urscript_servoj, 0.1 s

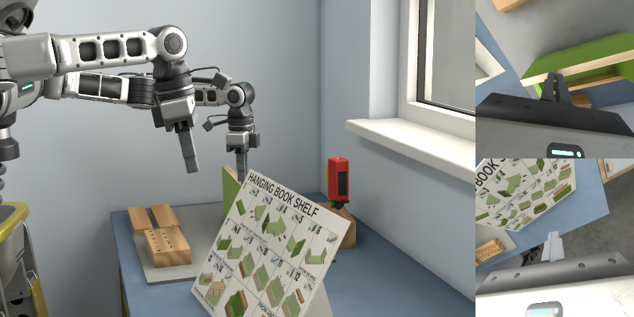R joints 123 60 -116 96 -79 83 34, 480 -330 351, 18 0 -98, 0 -100 0, 0. L joints 76 28 -74 60 74 -91 12, 574 217 191, 1 0 -100, 30 95 0, 6. Torso joints 485. Base. Camera 550 -1457 613, 1 98 -22, 100 -1 -3
servoj([2.1486, 1.0420, -2.0227, 1.6820, -1.3866, 1.4531, 0.5861]) # right
rq_move(255) # right
servoj([1.3191, 0.4867, -1.2875, 1.0445, 1.2950, -1.5911, 0.2179]) # left
rq_move(241) # left
set_torso([0.485])
set_base([0.000, 0.000, 0.0000])

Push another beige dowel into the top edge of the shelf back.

servoj([2.1514, 1.0446, -2.0219, 1.6852, -1.3865, 1.4556, 0.5870]) # right
servoj([1.3108, 0.4853, -1.2934, 1.0469, 1.2900, -1.5858, 0.2227]) # left
rq_move(206) # left
